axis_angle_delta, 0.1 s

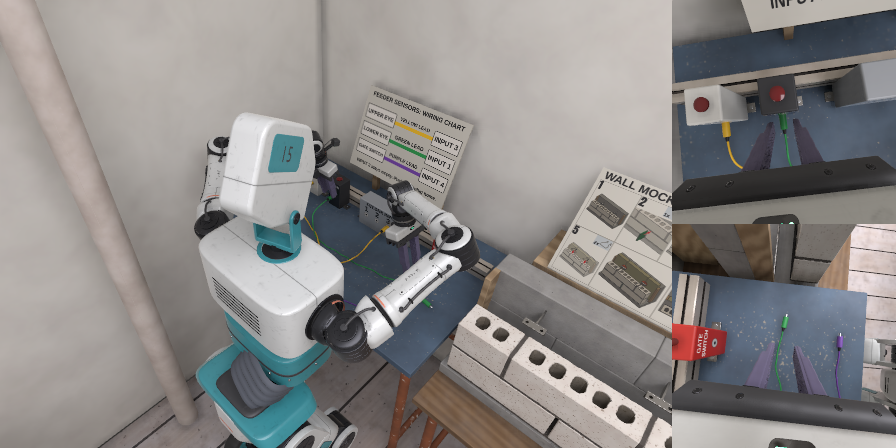R 472 -120 110, -2 -29 -96, -100 5 0, 35. L 598 355 89, 30 0 -95, 0 -100 0, 34. Base. Camera -391 -615 1130, 55 52 -66, 69 -72 0

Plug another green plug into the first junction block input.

right position: 0.0 -2.5 -1.2; rotation: -0.01 0.01 -1.00 1.5
left position: -0.9 0.3 1.4; rotation: 0.05 0.05 1.00 4.4
base: 0.0 0.0 0.0
